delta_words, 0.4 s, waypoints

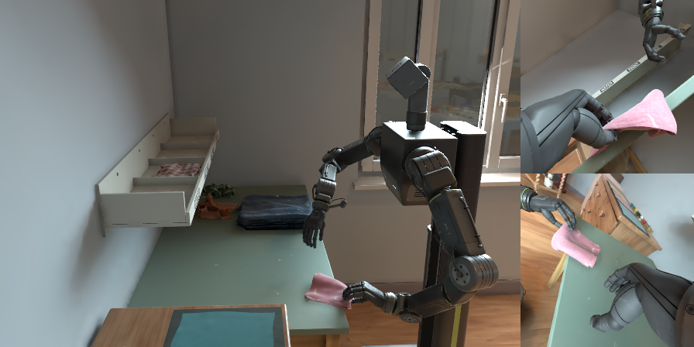R 194 774 1548, 0 100 0, -52 0 -85, 50, tips 12 8 104, 18 71 106, 3 71 105, -11 71 102, -23 73 92. L 262 850 1301, -90 41 18, 40 91 -8, 8, tips 13 -26 104, 18 -46 106, 3 -48 105, -10 -47 102, -23 -49 92. Base. Camera 867, -1 31 95, 100 2 0

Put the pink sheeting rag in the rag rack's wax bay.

R right 0 close 1t500500500i500500500m500500500r500500500l500500500 L right 2 down 3 tipaway 0 close 8t500494500i500508498m500509499r500508500l500508500 B500500500
